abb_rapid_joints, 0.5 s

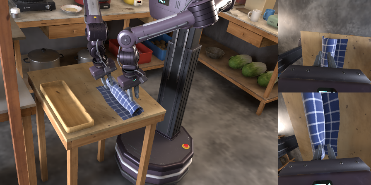R joints 81 19 -109 75 -71 17 76, 441 -74 46, -33 12 -94, 88 -33 -35, 18. L joints 91 13 -120 78 -71 17 45, 462 95 70, -22 8 -97, 91 -33 -24, 18. Torso joints 765. Camera 1340 706 774, -70 -47 -54, -61 78 12
T_ROB_R: MoveAbsJ [80.8,19.1,-109.1,74.8,-71.2,16.8,76.3], vmax, fine, tool0;
T_ROB_R: g_MoveTo 18.1;
T_ROB_L: MoveAbsJ [91.3,13.3,-119.9,78.1,-70.8,16.8,44.5], vmax, fine, tool0;
T_ROB_L: g_MoveTo 18.1;
Set_torso [764.9];

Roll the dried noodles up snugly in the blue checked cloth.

T_ROB_R: MoveAbsJ [80.8,19.1,-109.1,74.8,-71.1,16.7,76.4], vmax, fine, tool0;
T_ROB_L: MoveAbsJ [90.7,14.6,-119.9,80.3,-70.1,15.2,45.3], vmax, fine, tool0;
